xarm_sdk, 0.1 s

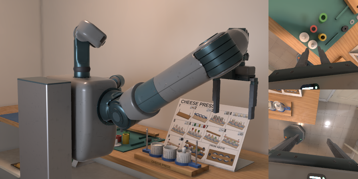R 352 -481 331, 0 0 -100, 0 -100 0, 128. L 502 305 97, 0 -1 -100, 79 -62 0, 40. Base. Camera -814 -1181 592, 69 71 -14, 72 -70 1
right.set_servo_cartesian([351.7, -481.1, 330.6, -179.9, 0.1, 0.0])
right.set_gripper_position(850)
left.set_servo_cartesian([501.6, 305.5, 97.4, 179.8, 0.5, 51.9])
left.set_gripper_position(268)
base.move(0.0, 0.0, 0.0)

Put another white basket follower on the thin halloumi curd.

right.set_servo_cartesian([351.8, -481.3, 330.5, -179.9, 0.1, 0.0])
left.set_servo_cartesian([501.5, 307.9, 83.9, 179.9, 0.2, 52.0])
base.move(-0.1, -0.1, 0.0)
